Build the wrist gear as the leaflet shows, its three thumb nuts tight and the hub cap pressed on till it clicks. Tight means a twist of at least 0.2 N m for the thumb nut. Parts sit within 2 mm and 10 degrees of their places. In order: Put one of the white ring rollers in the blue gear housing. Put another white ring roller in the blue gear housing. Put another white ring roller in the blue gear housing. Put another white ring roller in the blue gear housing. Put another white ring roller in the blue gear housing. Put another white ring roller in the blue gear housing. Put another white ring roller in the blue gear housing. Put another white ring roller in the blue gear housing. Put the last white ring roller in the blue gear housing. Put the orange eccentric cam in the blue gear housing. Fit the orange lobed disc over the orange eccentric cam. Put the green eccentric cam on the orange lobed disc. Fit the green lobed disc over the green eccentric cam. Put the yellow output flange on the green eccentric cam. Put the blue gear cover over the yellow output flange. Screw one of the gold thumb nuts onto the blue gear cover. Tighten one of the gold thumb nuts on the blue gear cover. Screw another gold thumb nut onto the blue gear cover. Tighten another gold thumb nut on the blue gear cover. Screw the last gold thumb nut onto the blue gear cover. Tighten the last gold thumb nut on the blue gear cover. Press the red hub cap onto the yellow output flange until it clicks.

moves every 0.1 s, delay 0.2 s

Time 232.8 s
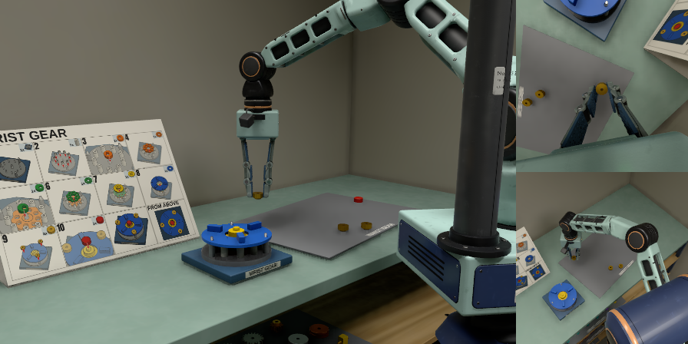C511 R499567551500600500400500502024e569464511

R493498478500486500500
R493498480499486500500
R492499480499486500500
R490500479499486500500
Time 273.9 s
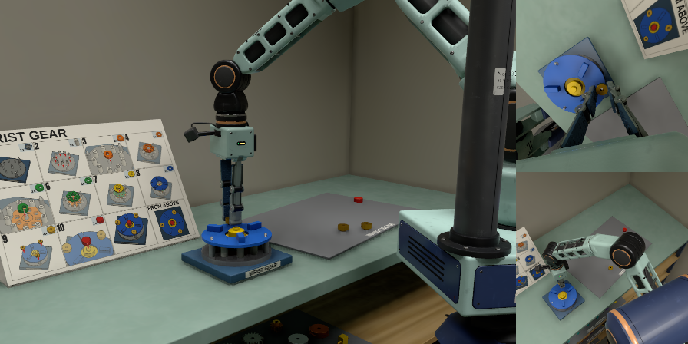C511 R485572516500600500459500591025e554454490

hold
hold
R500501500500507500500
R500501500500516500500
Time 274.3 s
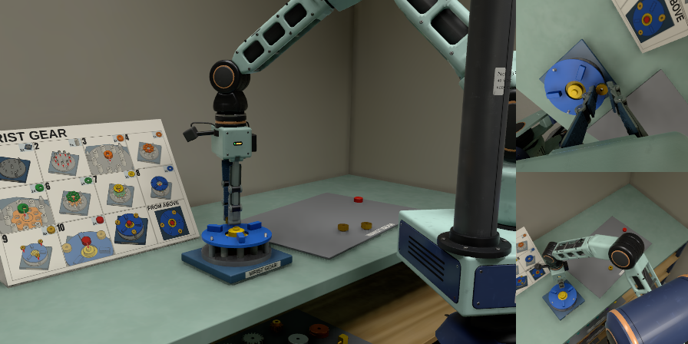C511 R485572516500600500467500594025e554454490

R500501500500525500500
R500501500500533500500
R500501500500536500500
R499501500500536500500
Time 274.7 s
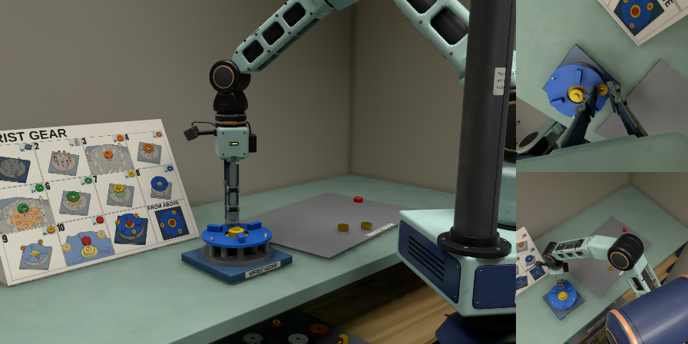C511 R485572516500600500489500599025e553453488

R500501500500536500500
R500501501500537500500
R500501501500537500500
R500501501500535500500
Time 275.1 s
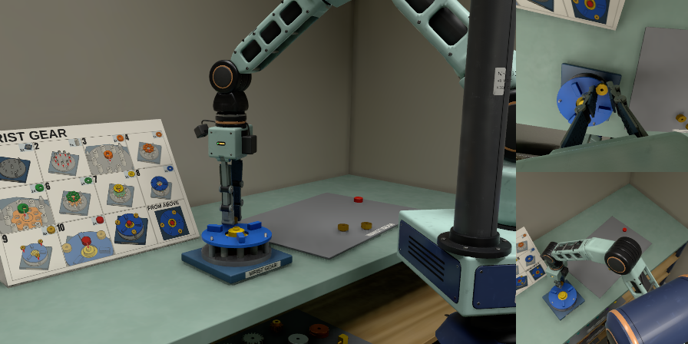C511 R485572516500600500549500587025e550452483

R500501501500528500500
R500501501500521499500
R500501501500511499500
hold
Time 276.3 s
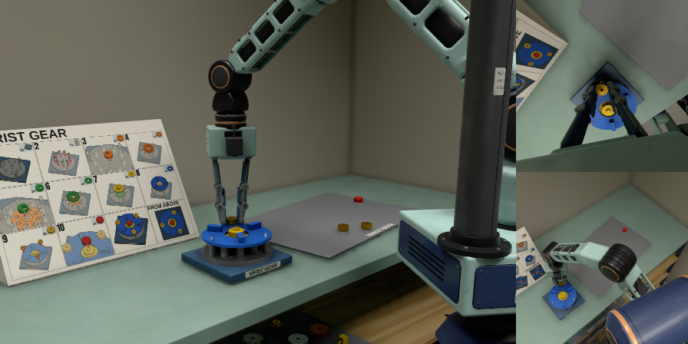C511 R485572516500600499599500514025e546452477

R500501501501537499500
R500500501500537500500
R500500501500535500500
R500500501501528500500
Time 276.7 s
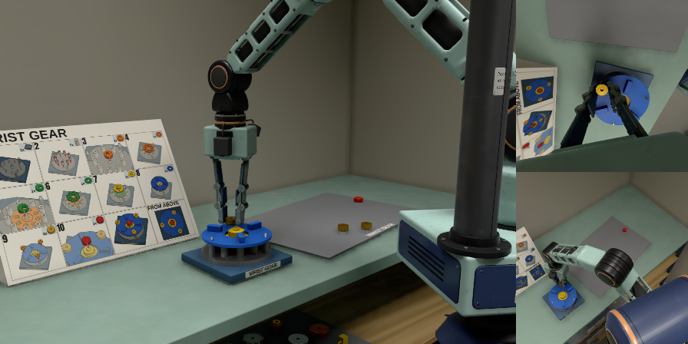C511 R485572516500600499589500454025e543453472

R500500501501521499500
R500500501500511500500
R500500501500503500500
hold
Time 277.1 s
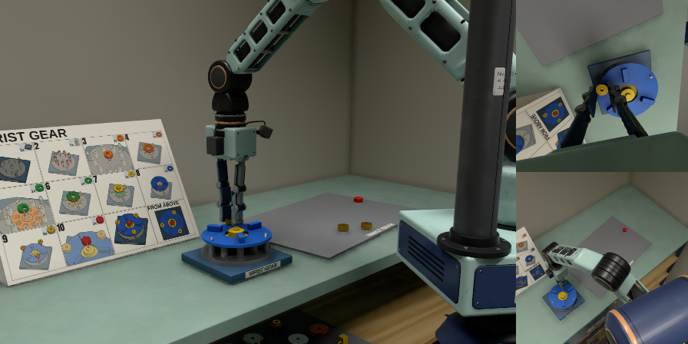C511 R485572516500600500564500424025e541453470

hold
hold
R501500501500507500500
R501500502500516500500
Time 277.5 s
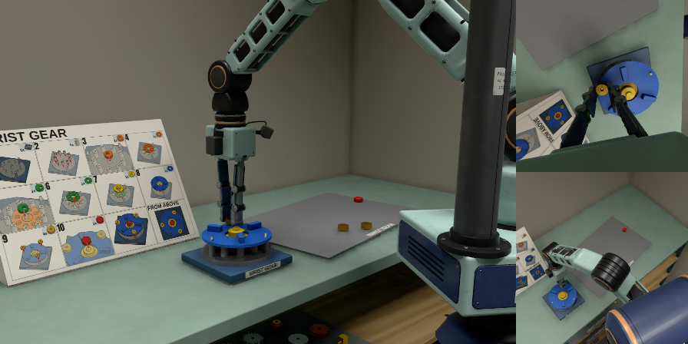C511 R485572516500600500563500423025e541453470

R501500502500526500500
R500500502500533499500
R501500501500536499500e491504487
R501500501501537499500
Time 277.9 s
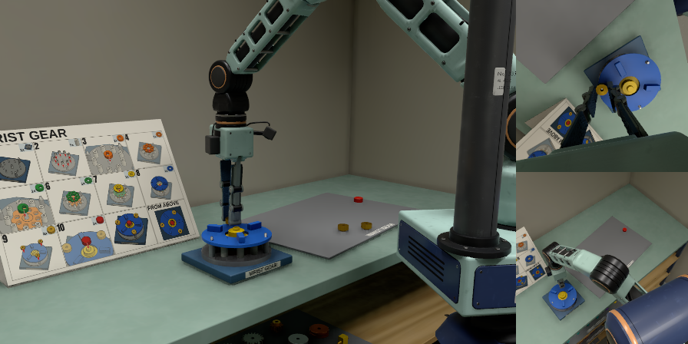C511 R485572516500600499532499405025e540454467

R501500501501536499500
R501500502501536500500
R501500501501536500500
R500500501500536499500
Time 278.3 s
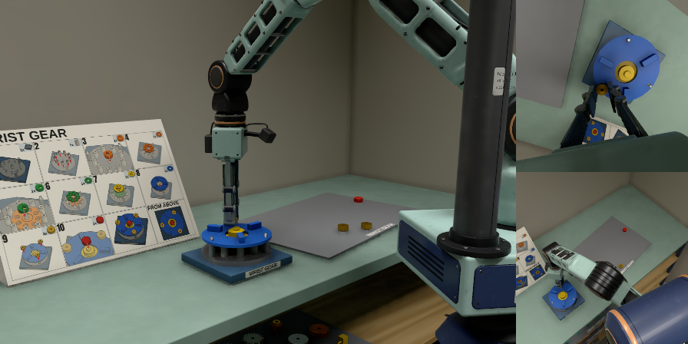C511 R485572516500600499483499401025e537455463

R500500501500529499500
R500500501501520500500
R500500501501511500500
hold
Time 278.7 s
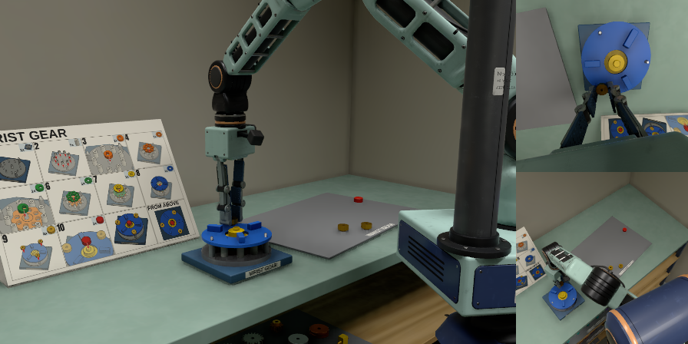C511 R485572516500600499438499422025e534457459

hold
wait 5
R500500501500500500515
R500500501500500500512
hold
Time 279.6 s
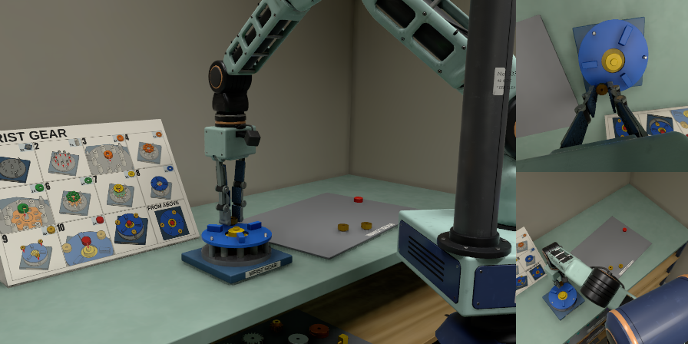C511 R485572516500600500435500424025e534457459

hold
R500500499500499500500
R500500499500493500500
R500499500500485500500
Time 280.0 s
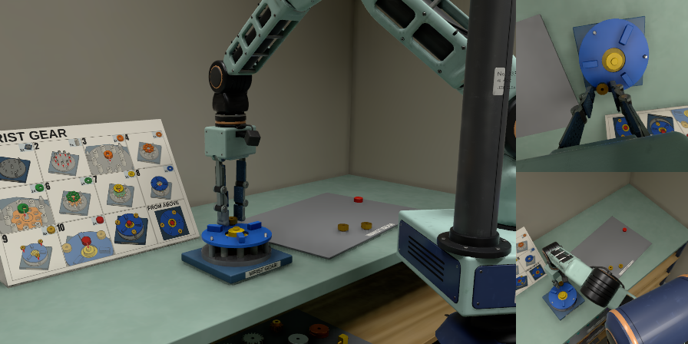C511 R485572516500600500435500424037e534457459

R500499500500473500500
R500500500500462500500
R500500500500455500500
R500500500500450500500
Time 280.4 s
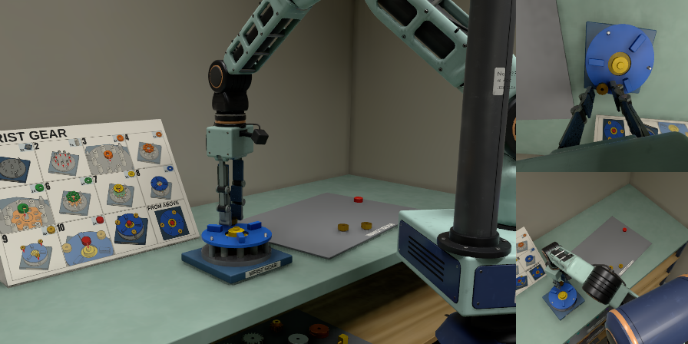C511 R485572516500600500470500405037e536456462

R500500500500449500500
R500500500500448500500
R500500500500448501500
R501500500499448501500
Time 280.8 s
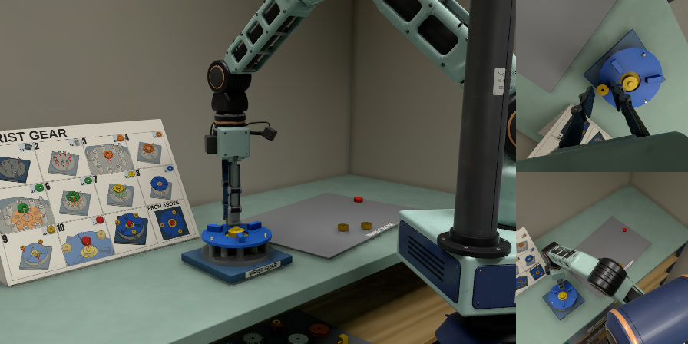C511 R485572516500600500546500411037e540454467

R501500500500449500500
R500500500500448500500
R500500499500447500500
R500500500500448500500
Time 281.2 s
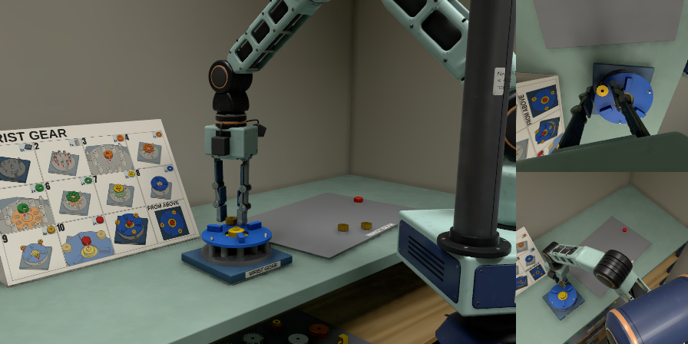C511 R485572516500600500592500461037e543453472

R500500500500447500500
R500499500499448500500
R500500500499448500500
R500501500500447500500
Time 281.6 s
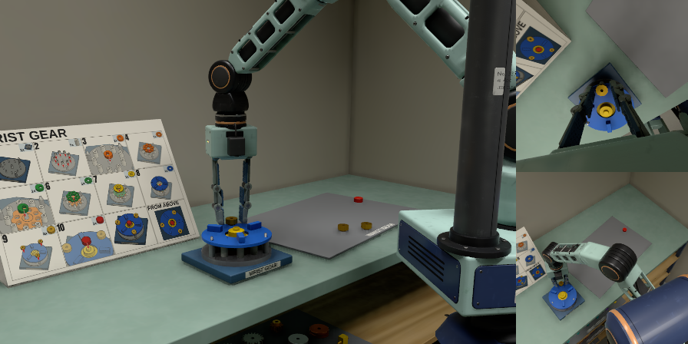C511 R485572516500600500592500539037e547452478

R500501500500447500500
R500500500500449500500
R500500500500448500500
R500501499500448500500
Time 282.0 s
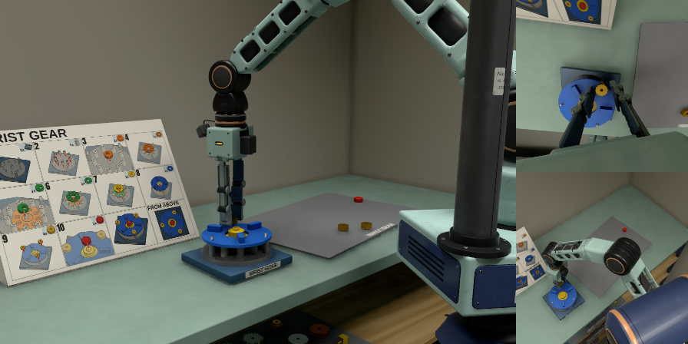C511 R485572516500600500535500594037e550453484

R500501499500448500500
R500500500500449500500
R500499500499448500500
R500500500499448500500
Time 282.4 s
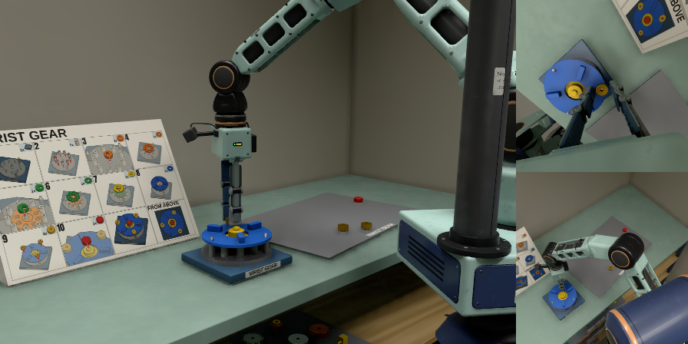C511 R485572516500600500457500590037e554454489

R500501501500447500500
R500500500500448500500
R500500500500448500500
R500500500500448501500
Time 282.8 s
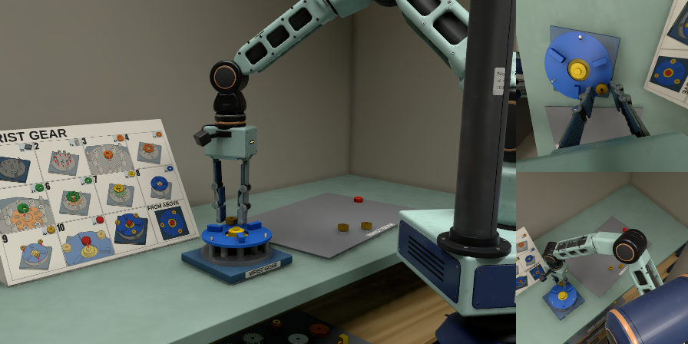C511 R485572516501600500405501532037e557456496

R501500500499448500500
R501500500500449500500
R500500500500459501500
R501500500500470500500
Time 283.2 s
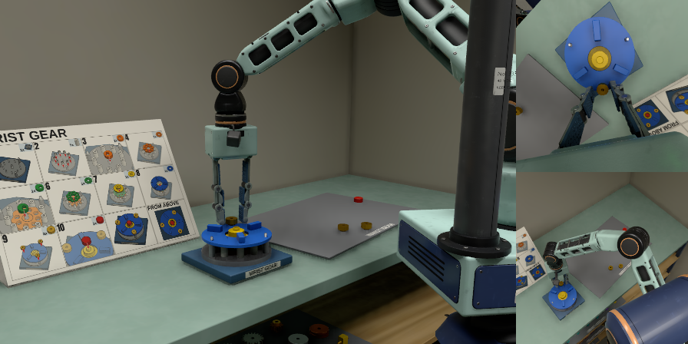C511 R485572516500600500411500454037e561460502

R500500500500483500500
hold
hold
R500500500500500500485
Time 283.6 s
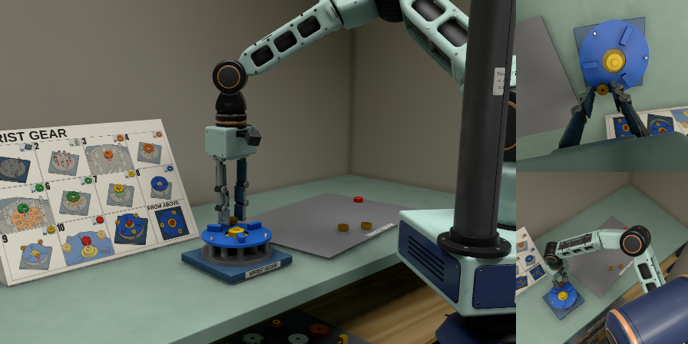C511 R485572516500600500435500424037e563462506

hold
hold
R501500501
hold
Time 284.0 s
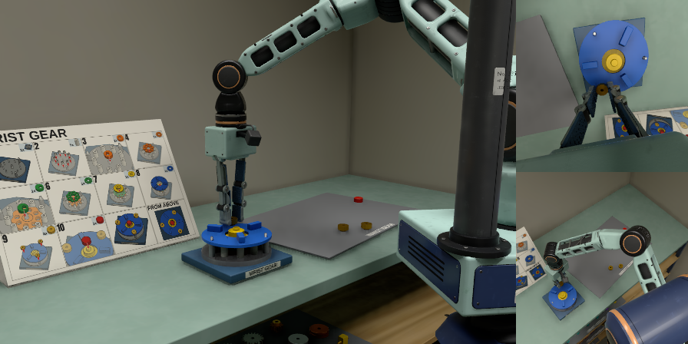C511 R485572516500600500436500423025e563462506

R501500501500501500495
hold
hold
R501501501500508500500
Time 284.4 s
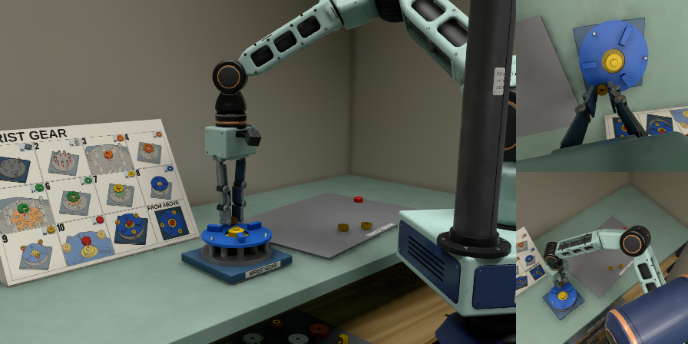C511 R485572516500600500435500424024e563462506

R501501502500516500500
R501502502500524500500
R501502502500530499500
R501501502500532499500
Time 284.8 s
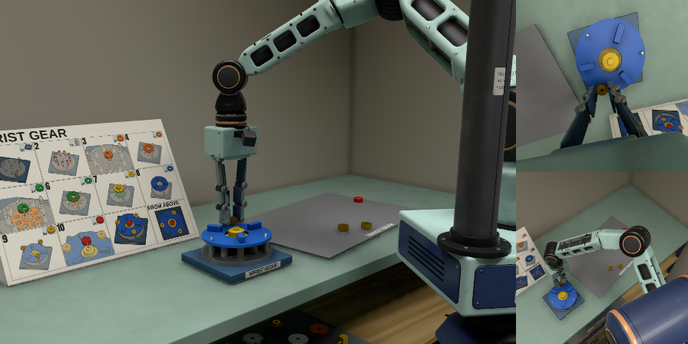C511 R485572516500600500424500435024e563461505

R501501502500532500500
R501501502501532500500
R501501502501532499500
R501501502500533499500
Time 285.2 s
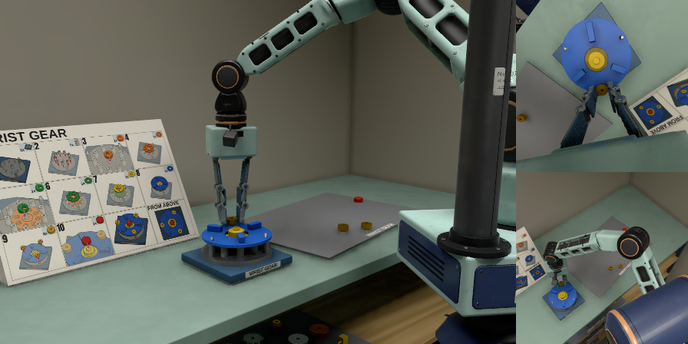C511 R485572516500600499403499477024e561459502

R501501502500531500500
R501501502501527500500
R500501501501519499500
R500501500500511499500
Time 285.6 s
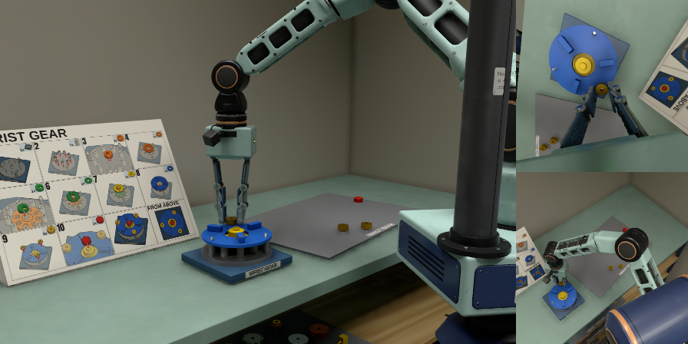C511 R485572517499600499402499522025e559457498

hold
hold
R500501500500508500500
R500501499500517500500
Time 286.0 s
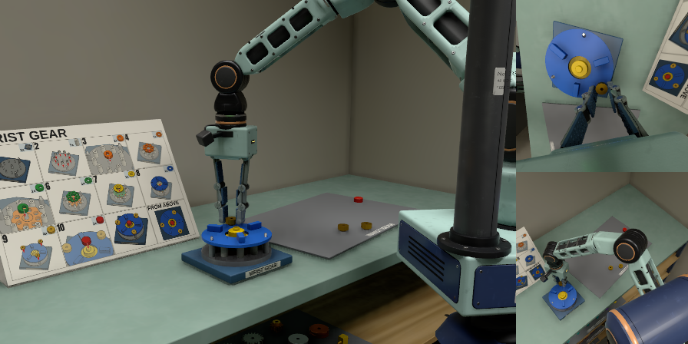C511 R485572517500600500406500535025e558457496

R499501499500524500500
R499501499500528500500
R499500500500531500500
R500500500500532500500
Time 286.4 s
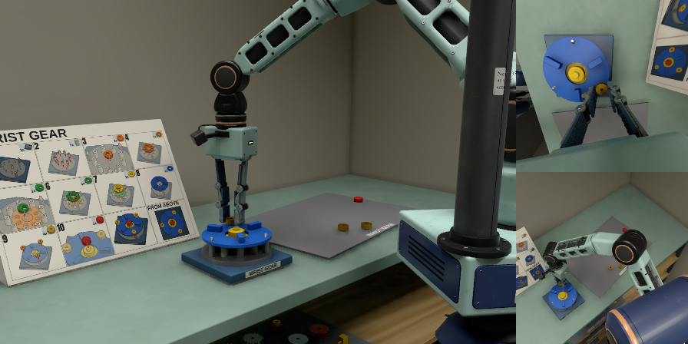C511 R485572516500600500419500559025e557456495

R500500500500533500500
R500500500500532500500
R500500500500531500500
R499500500500531500500
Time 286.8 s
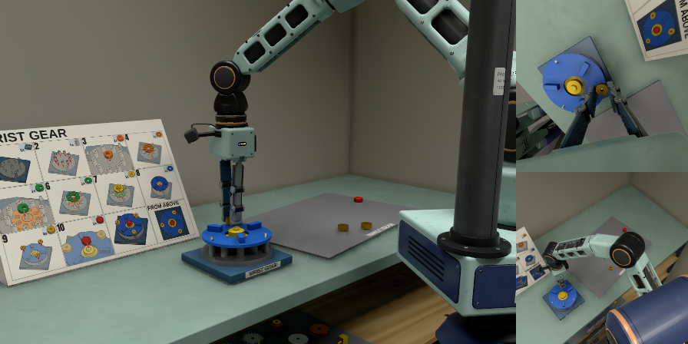C511 R485572516500600500461500592025e554454490

R500499500500525500500
R500499500500518500500
R500499501500510500500
hold
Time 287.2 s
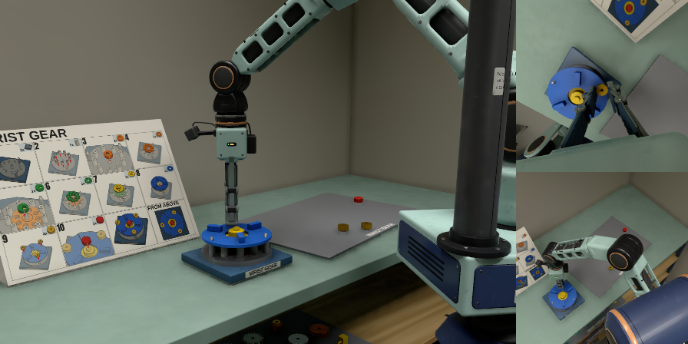C511 R485572516500600499495501600025e553454488

hold
R500500500501508500500
R500500500501516500500
R500500500500523500500
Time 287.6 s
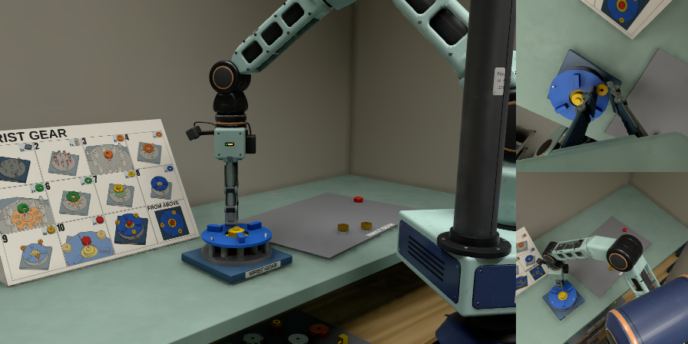C511 R485572516500600500506500600025e552453487

R501500501500530500500
R500500500500532500500
R500500501500531500500
R500500500500532500500
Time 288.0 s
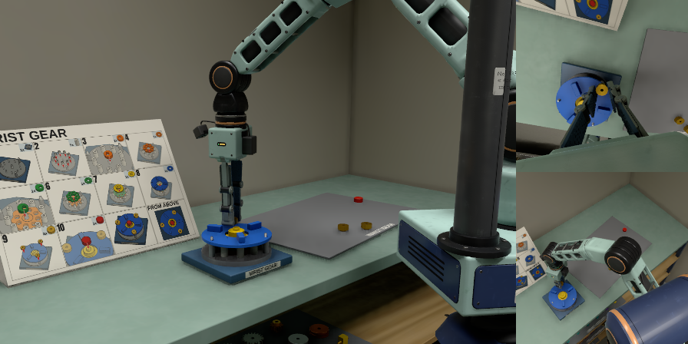C511 R485572516500600500545500589025e550453484

R500500500500531499500
R500500500500532499500
R500500500500531500500
R500500500500525500500
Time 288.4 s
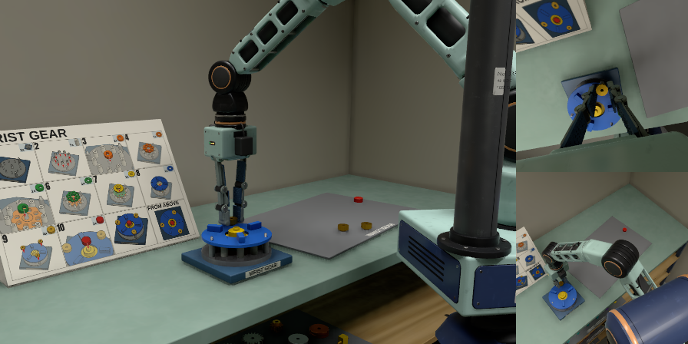C511 R485572516500600499577500564026e549453481

R500500500500518500500
R500500500500510500500
hold
hold
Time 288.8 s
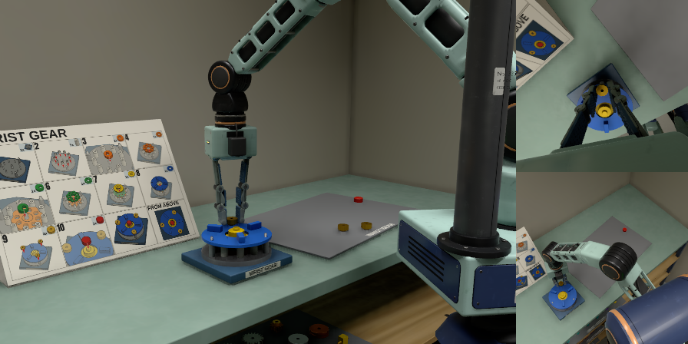C511 R485572516500600499594500534025e547453479

R500500500500508500500
R500500500500517500500
R500500500500526500500
R500500500500532500500
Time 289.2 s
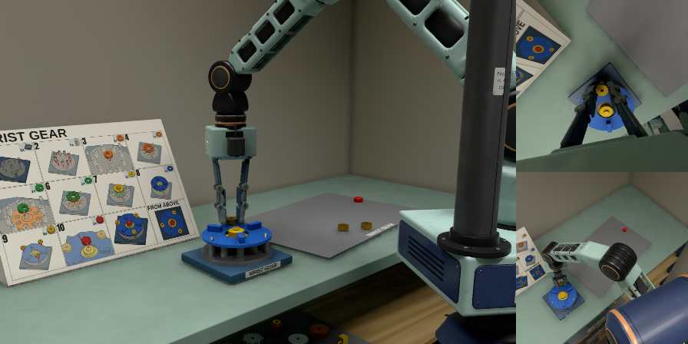C511 R485572516500600499596500527025e547452478

R500500500500534500500
R500500500500534499500
R500500500500534499500
R500500500501535500500
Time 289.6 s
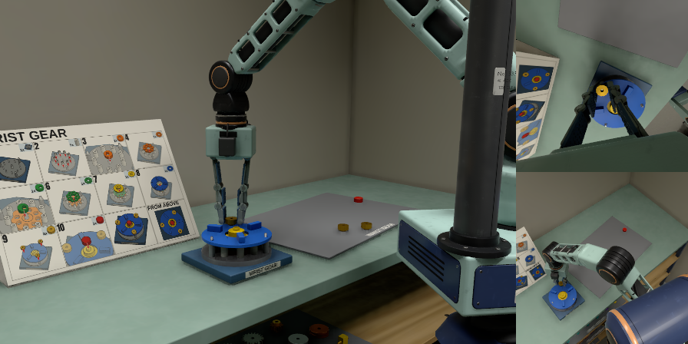C511 R485572516500600499597500474026e544453474

R500500500501535500500
R500500500500533500500
R500500500500527500500
R500500500500520500500
